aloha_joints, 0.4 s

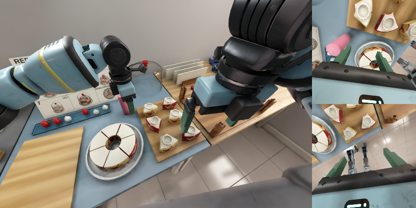R joints 122 37 -55 131 -64 115 -79, 330 -158 243, 0 0 -100, 0 -100 0, 110. L joints 123 19 -82 89 92 -99 -1, 524 56 141, -1 0 -100, -95 -31 0, 75. Torso joints 356. Base. Camera 211 -12 458, 68 -10 -72, -15 -99 0
[2.142, 0.331, -1.435, 1.561, 1.609, -1.723, -0.019, 0.68, 2.125, 0.640, -0.968, 2.294, -1.122, 2.008, -1.381, 1.00, 0.356, 0.000, 0.000, 0.000]

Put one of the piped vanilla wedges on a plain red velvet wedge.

[2.124, 0.053, -1.481, 1.144, 1.553, -1.663, -0.114, 0.68, 2.125, 0.639, -0.967, 2.295, -1.122, 2.007, -1.380, 1.00, 0.356, 0.000, 0.000, 0.000]
